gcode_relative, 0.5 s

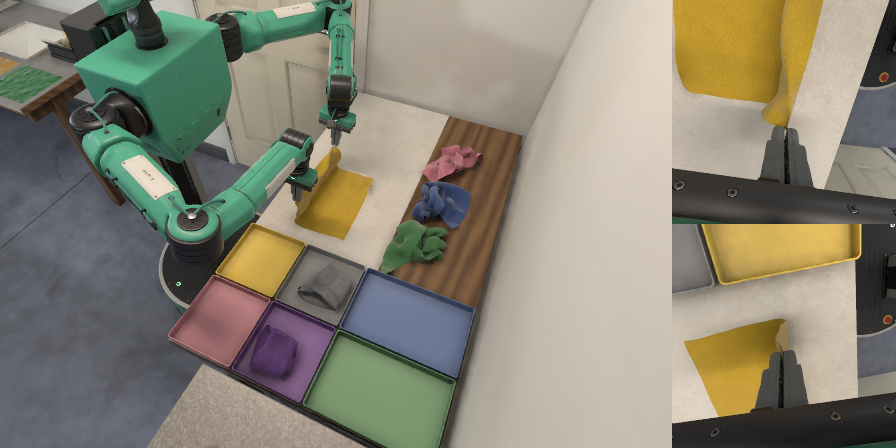R 455 -24 127, -7 0 -100, -100 0 7, 2. L 454 251 128, -7 0 -100, -100 0 7, 2. Base. Camera 894 -696 1013, -26 56 -79, 91 42 0

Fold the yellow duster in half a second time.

T1 G91 G1 X46.8 Y0.7 Z-20.5 A-0.1 B2.9 C0.0 S0.4
T2 G91 G1 X46.1 Y2.3 Z-22.0 A0.1 B3.1 C-0.1 S2.6
